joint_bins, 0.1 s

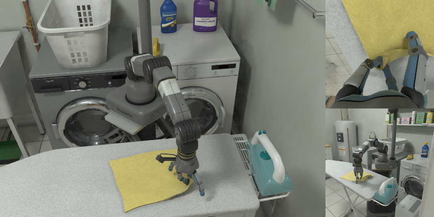R joints 30 57 55 0 68 -112, 463 -261 920, 0 -1 -100, 14 99 -1, 0, tips 0 0 123, 75 0 121, 0 8 127, -75 0 122. Torso joints 230. Camera 891 -880 1816, -51 61 -61, 78 63 -3

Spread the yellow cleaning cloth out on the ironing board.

128 130 124 128 130 128 0 128 128 128 128 128 128 128 128 128 128 128 128 128
